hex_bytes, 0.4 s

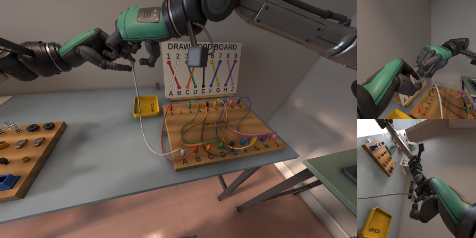R -109 107 323, -38 78 50, -92 -34 -17, 14, tips 17 26 107, 17 67 108, 6 44 74, -10 40 66, -22 39 59. L -126 115 330, 88 47 7, -30 67 -68, 2, tips 15 -34 124, 16 -57 125, 7 -45 63, -10 -43 56, -22 -42 51. Base. Camera 1166, 4 68 73, 100 -6 0

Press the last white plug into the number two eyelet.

7FE82E8CC76F7BF9ADD99800800800800800800800800800800800800800800800800800800800800800FFF800800800800800800800800800800800800800800800800800800
